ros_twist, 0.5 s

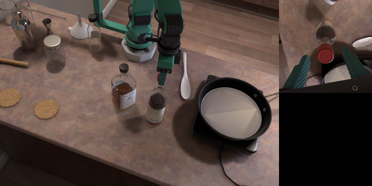R 361 207 1219, 0 0 -100, -98 -19 0, 61. Camera 982 306 1969, -56 -16 -81, -35 94 6

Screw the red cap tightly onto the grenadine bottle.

twist: {linear: {x: 0.000, y: -0.001, z: 0.167}, angular: {x: 0.00, y: 0.00, z: 0.00}}
gripper: {position: 0.078}
